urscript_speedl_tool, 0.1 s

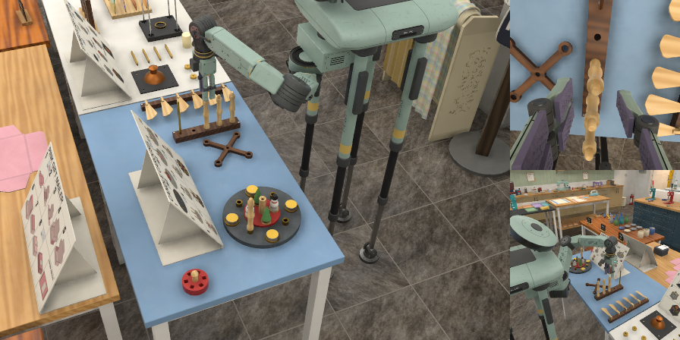R -144 1240 1673, -1 100 0, -46 0 89, 44. Base. Camera 1430, 2 70 72, 100 -2 0

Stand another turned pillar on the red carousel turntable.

speedl(in_tool([-0.001, 0.001, 0.029, 0.00, 0.00, 0.05]), a=5)
rq_move(156)
set_base([0.000, 0.000, 0.00])
